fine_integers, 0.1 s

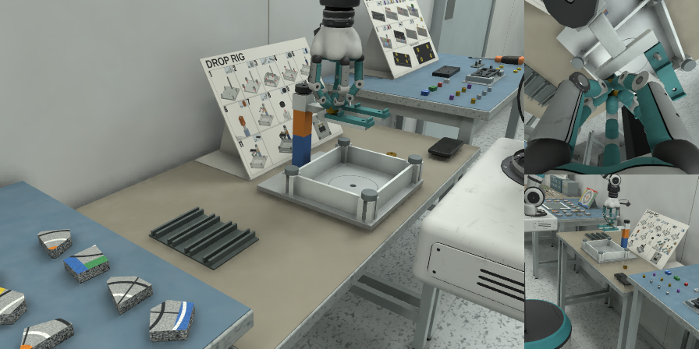R 489 -168 208, 1 0 -100, -100 5 -1, 12, tips 0 -12 143, 15 -7 145, 11 11 144, -8 12 144, -13 -4 145. Base. Camera 36 642 471, 56 -71 -42, -79 -62 0
48884,-16814,20821,-21658,22727,-109,1171,0,-1192,14283,1459,-713,14495,1094,1120,14428,-772,1167,14444,-1300,-448,14463,0,0,0

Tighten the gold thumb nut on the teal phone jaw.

48864,-16887,20489,-21686,22719,-81,5115,0,-3477,14635,3416,-1102,14626,2084,2938,14665,-2132,2930,14631,-3415,-1093,14650,2,-1,3
